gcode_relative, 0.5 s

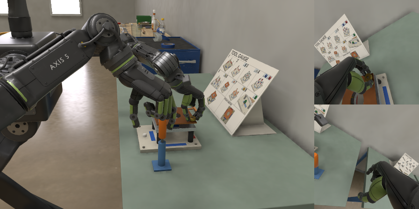R 394 -402 248, 1 0 -100, 97 -26 1, 41, tips 15 9 124, 15 85 126, 7 44 74, -10 40 66, -22 39 60. L 574 -93 115, 0 0 -100, -95 -31 0, 19, tips 18 -30 124, 24 -64 125, 5 -64 125, -10 -41 59, -21 -39 53. Base. Camera 318 -952 517, 14 92 -37, 99 -14 2

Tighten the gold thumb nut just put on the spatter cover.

T1 G91 G1 X0.0 Y0.0 Z0.0 A0.0 B0.0 C0.0 S40.5
T2 G91 G1 X0.0 Y0.0 Z0.1 A0.0 B0.3 C-15.8 S4.2
T2 M100 (thumb) -2.3 -0.1 0.0
T2 M100 (ring) -0.3 -1.4 -2.6
T2 M100 (little) -0.4 -1.1 -1.7
